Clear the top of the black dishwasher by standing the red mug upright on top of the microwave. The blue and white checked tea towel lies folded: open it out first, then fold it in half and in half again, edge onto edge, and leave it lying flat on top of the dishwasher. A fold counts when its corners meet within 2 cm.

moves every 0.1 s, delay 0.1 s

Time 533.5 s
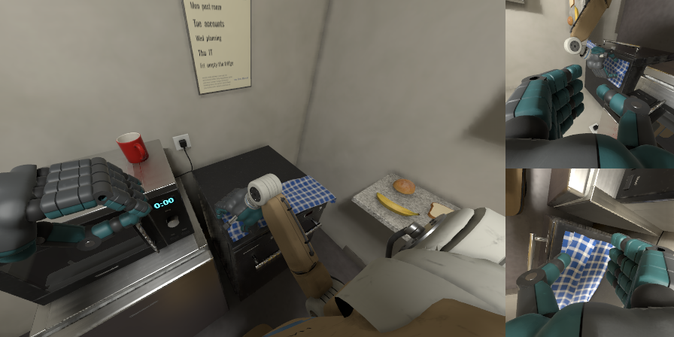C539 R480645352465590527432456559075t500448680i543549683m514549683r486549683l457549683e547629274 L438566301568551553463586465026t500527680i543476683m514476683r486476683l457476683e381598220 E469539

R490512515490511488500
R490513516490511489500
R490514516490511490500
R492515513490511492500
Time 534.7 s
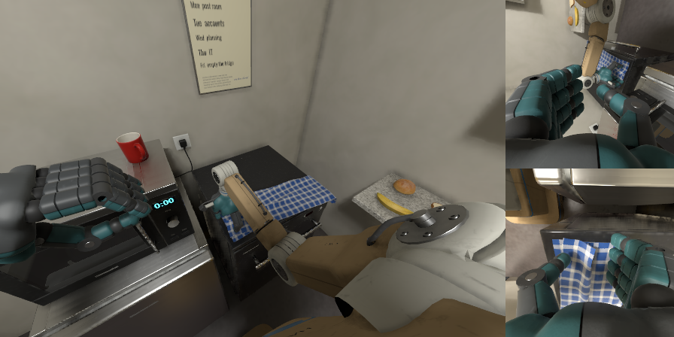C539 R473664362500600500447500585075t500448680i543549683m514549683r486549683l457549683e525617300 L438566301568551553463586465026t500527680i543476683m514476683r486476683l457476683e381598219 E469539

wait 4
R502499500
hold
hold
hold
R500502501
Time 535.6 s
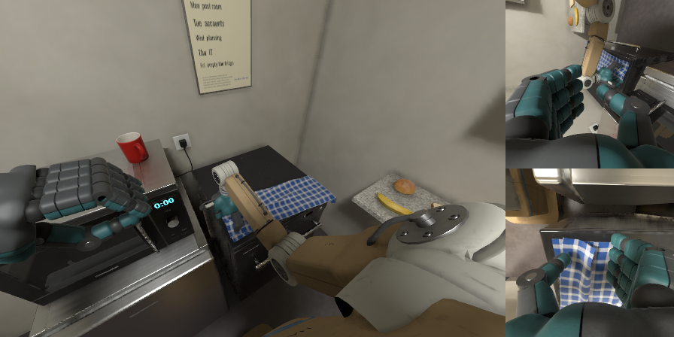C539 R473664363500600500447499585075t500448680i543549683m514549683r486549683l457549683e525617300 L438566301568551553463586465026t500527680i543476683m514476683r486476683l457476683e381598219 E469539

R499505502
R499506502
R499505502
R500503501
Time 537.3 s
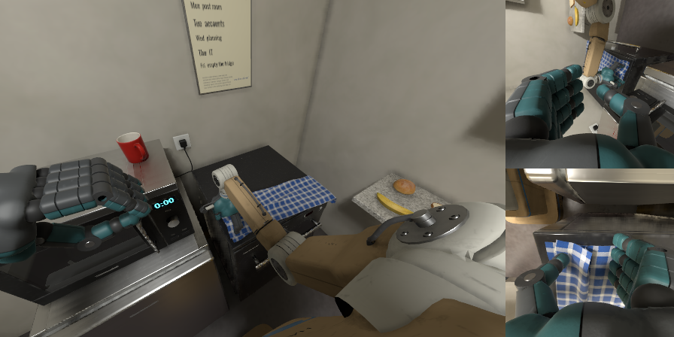C539 R473668364500600500446500584082t500445680i543553683m514553683r486553683l457553683e525617300 L438566301568551552463586465026t500527680i543476683m514476683r486476683l457476683e381598220 E469539

Rt500489500l500507500
Rt500491500m500506500l500505500
Rt500492500
hold
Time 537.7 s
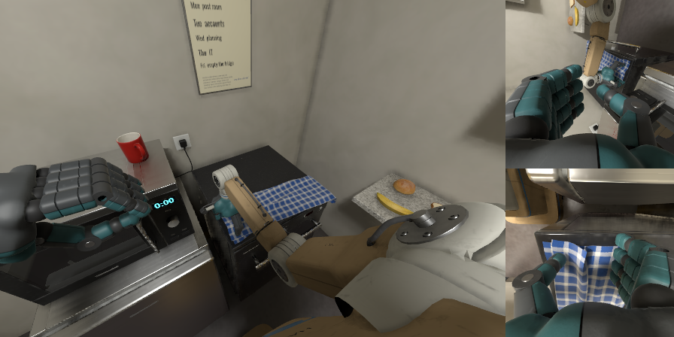C539 R473668363500600500446500584093t500438680i543558683m514558683r486558683l457558683e525618299 L438566301568551553463586465026t500527680i543476683m514476683r486476683l457476683e381598220 E469539

Rt500495500m500504500
Rt500499500m500502500l500501500
R503503497t500501500m500501500
hold
R504503496t500500501i500502500m500502500r500502500l500502500
R504503496t500497500i500504500m500504500r500504500l500504500
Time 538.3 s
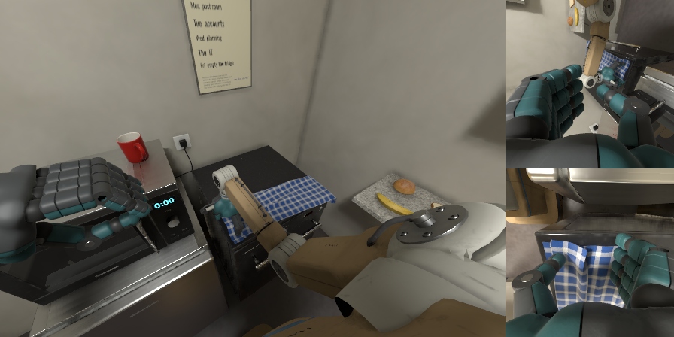C539 R473668363500600500446500584094t500438680i543558683m514558683r486558683l457558683e525618299 L438566301568551553463586465026t500527680i543476683m514476683r486476683l457476683e381598220 E469539

R504503496t500498500i500502500m500502500r500502500l500502500
R504503496t500493500i500505500m500506500r500505500l500506500
R504503495t500492500m500506500l500506500
R503503496t500491500m500507500l500507500
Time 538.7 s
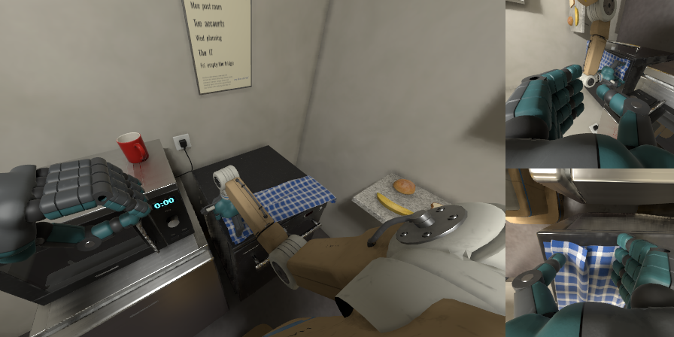C539 R474668362500600500446500584098t500437680i543562683m514562683r486562683l457562683e526618298 L438566301568551553463586465026t500527680i543476683m514476683r486476683l457476683e381598220 E469539

Rt500492500
Rt500493500m500504500l500504500
Rt500494500
hold
hold
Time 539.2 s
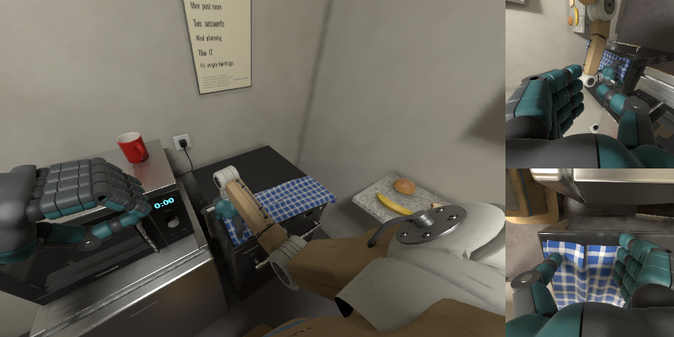C539 R474669362500600500446500584108t500431680i543565683m514565683r486565683l457565683e526619298 L438566301568551553463586465026t500527680i543476683m514476683r486476683l457476683e381598220 E469539

R502499498
R502495498t500497500
R502490498t500502500m500499500l500499500
R501485498t500507500i500497500m500497500r500497500l500497500
R501484499503500501500t500511500i500495500m500496500r500495500l500496500
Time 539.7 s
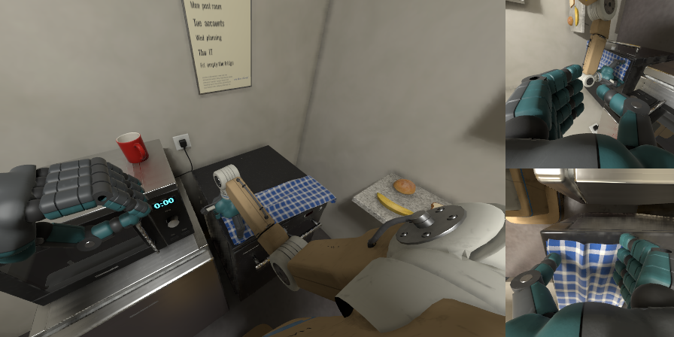C539 R474666361500600500447499585109t500430680i543565683m514565683r486565683l457565683e526619297 L438565301568551552463586465026t500527680i543476683m514476683r486476683l457476683e381598219 E469539

R501485499505500503500t500502500i500499500m500500501r500499500l500500501
R501486498505500504500i500501500m500501500r500501500l500501500
R501488498505500503500
R501492499504500502500
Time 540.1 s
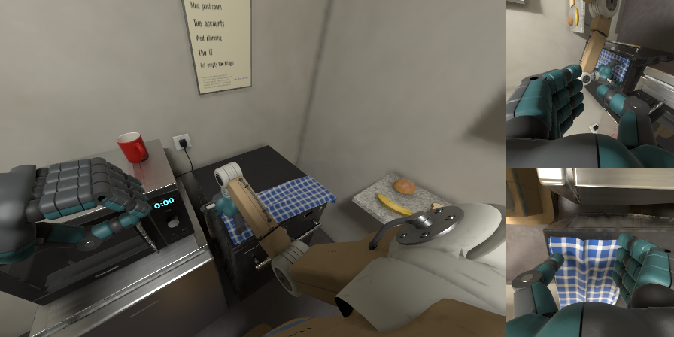C539 R474660361495600507447491584103t500434680i543563684m514563684r486563684l457563684e527620295 L438565301568551552463586465026t500527680i543476683m514476683r486476683l457476683e381598219 E469539

hold
hold
hold
R512492502503500502500t500503500i500497500m500497500r500497500l500497500
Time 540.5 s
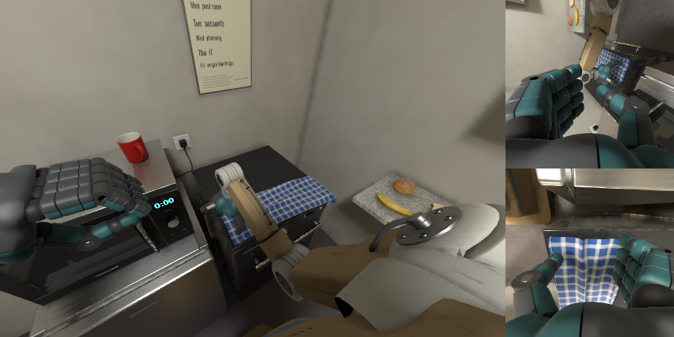C539 R474659361494599510447489584105t500433680i543564683m514564683r486564683l457564683e527621293 L438566301568551552463586465026t500527680i543476683m514476683r486476683l457476683e381598219 E469539

R525486504506499504500t500508500i500491500m500491500r500491500l500491500
R535481505507498505500t500512500i500488500m500488500r500488500l500488500
R540480507508498506500t500512500i500488500m500488500r500488500l500488500
R545480509510498507500t500512500i500488500m500488500r500488500l500488500
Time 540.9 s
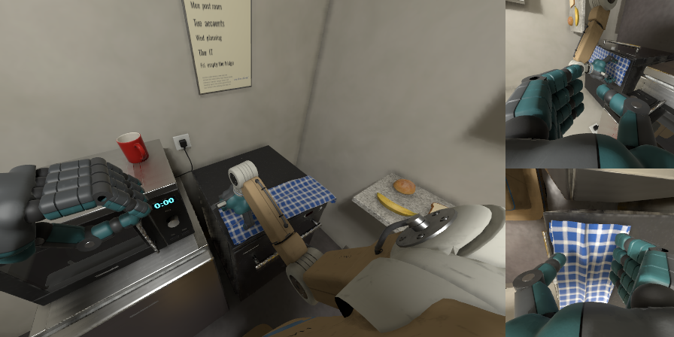C539 R484653363488598518446478582089t500440680i543555683m514555683r486555683l457555683e537623292 L438565301568551553463586465026t500527680i543476683m514476683r486476683l457476683e381598219 E469539

R548482510511498507500t500512500i500488500m500488500r500488500l500488500
R550484510511501506500t500512500i500488500m500488500r500488500l500488500
R551486511511505506500t500512500i500488500m500488500r500488500l500488500
R551487511510507505500t500512500i500495500m500495500r500495500l500495500
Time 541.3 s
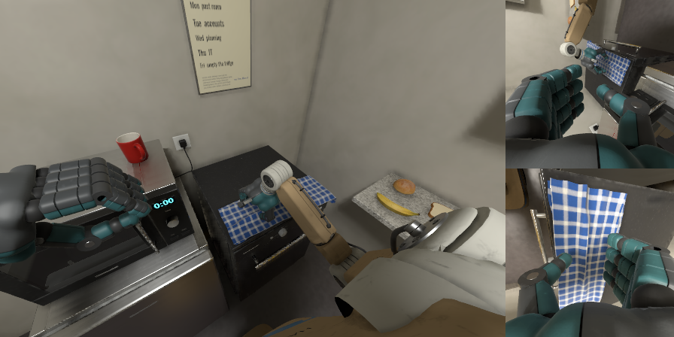C539 R504646368479592534449460577062t500452681i543541684m514541684r486541684l457541684e565623292 L438565301568551553463586465026t500527680i543476683m514476683r486476683l457476683e381598219 E469539

R551488511510508505500t500505500i500495500m500495500r500495500l500495500
R550489512511509505500t500505500
R550490511511509505500i500498500m500498500r500498500l500498500
R551490511511508505500t500506498i500497499m500497499r500497499l500497499
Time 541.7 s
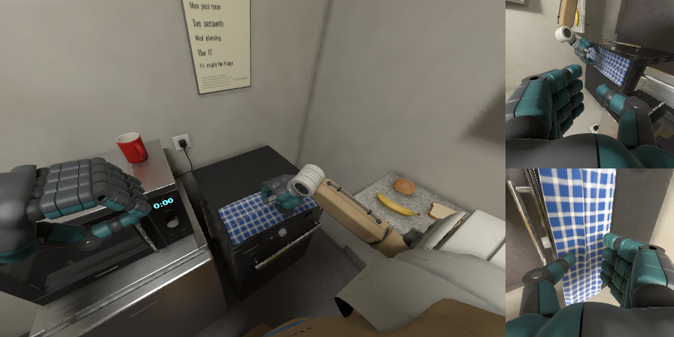C539 R525642374478584550463445575049t500460681i543535684m514535684r486535684l457535684e598609289 L438565301568551552463586465026t500527680i543476683m514476683r486476683l457476683e380598219 E469539

R551492511511508505500t500502500i500499500m500499500r500499500l500499500
R551494510511509505500
R551495509511509504500i500501500m500501500r500501500l500501500
R550496509511509502500
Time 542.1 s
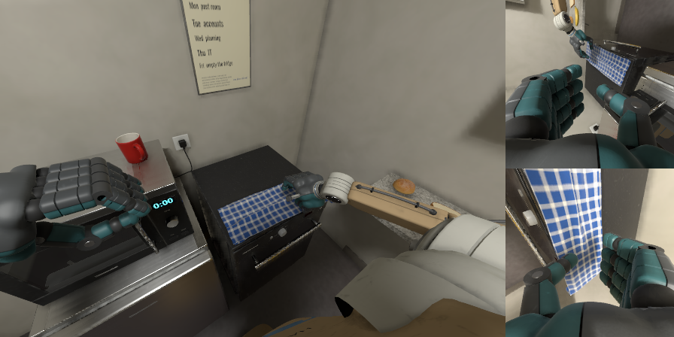C539 R547639380479574564477432570045t500462680i543534683m514534683r486534683l457534683e623582285 L437565301568551553463586465026t500527680i543476683m514476683r486476683l457476683e380598219 E469539

R551497508511509501500
R551497507511509501500
R552497507511510501500
R551498506511510501500
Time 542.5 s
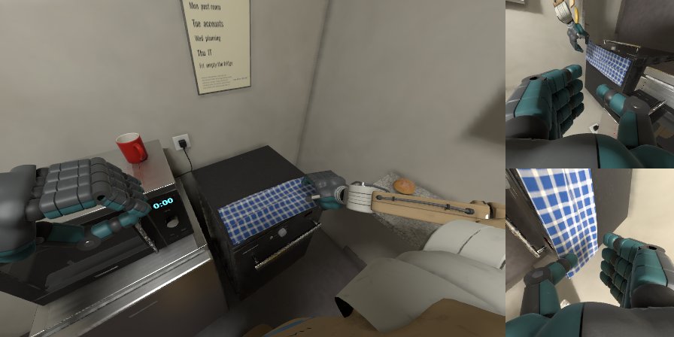C539 R568638384486563577487422561046t500462681i543534683m514534683r486534683l457534683e632562282 L437566301568551552463586465026t500527680i543476683m514476683r486476683l457476683e380598219 E469539

R549498505511509501500
R544498504510509501500
R538497503508508501500
R531497502507507500500
